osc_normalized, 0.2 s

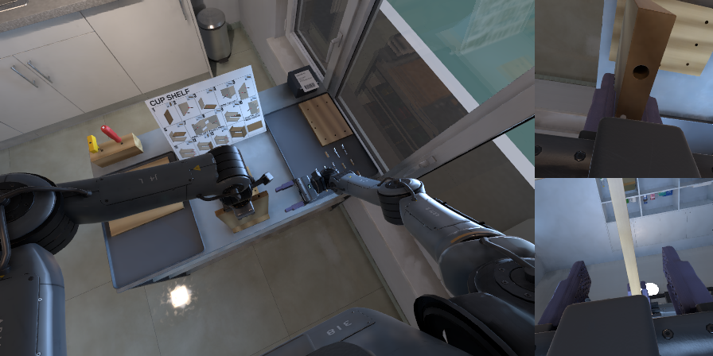R 378 -161 111, 0 100 0, -100 0 -1, 76. L 375 -13 269, 0 0 -100, 100 -1 0, 20. Base. Camera 209 -21 964, 30 -13 -94, -40 -92 0

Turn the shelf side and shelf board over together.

[-0.006, 0.128, 0.098, 0.000, 0.000, 0.000, 0.10, 0.000, 0.000, 0.000, 0.000, 0.000, 0.000, 1.00, 0.000, 0.000, 0.000]
